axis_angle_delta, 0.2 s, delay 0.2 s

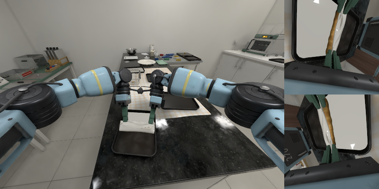R 508 -42 42, -55 19 -81, 81 -8 -58, 5. L 519 82 43, -58 -7 -81, -82 7 57, 3. Base. Head 0 35. Camera 209 0 408, 82 0 -57, 0 -100 0

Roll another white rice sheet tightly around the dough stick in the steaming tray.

right position: 0.2 0.0 0.4; rotation: 0.01 -1.00 0.00 1.0; gripper: 0.6
left position: 0.1 0.0 0.3; rotation: 0.00 -1.00 -0.01 1.0; gripper: 0.5
base: 0.0 0.0 0.0
